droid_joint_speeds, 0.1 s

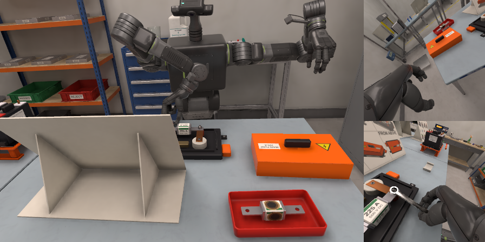R joints 134 9 -121 120 -79 95 19, 409 -115 30, 37 -3 -93, -7 -100 0, 13, tips 15 33 125, 23 61 126, 6 61 126, -10 40 66, -22 39 59. L joints 128 100 -74 121 95 -96 22, 335 443 192, 0 0 -100, -100 0 0, 58, tips 15 -10 124, 24 -83 125, 7 -83 125, -10 -41 66, -21 -39 59. Torso joints 180. Base. Camera 1243 -34 467, -89 -5 -46, -1 100 -8

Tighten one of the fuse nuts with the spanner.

[0.00, 0.00, 0.00, 0.00, 0.00, 0.00, 0.00, 1.00, 0.010, 0.054, -0.010, 0.000, -0.028, 0.001, 0.000, -0.029, -0.010, 0.001, 0.009, -0.020, 0.007, 0.000, -0.020, 0.00, 0.00, 0.00, 0.00, 0.00, 0.00, 0.00, 0.39, 0.000, 0.000, 0.000, 0.000, 0.000, 0.000, 0.000, 0.000, 0.000, 0.000, 0.000, 0.000, 0.000, 0.000, 0.000, 0.000, 0.000, 0.000, 0.00]
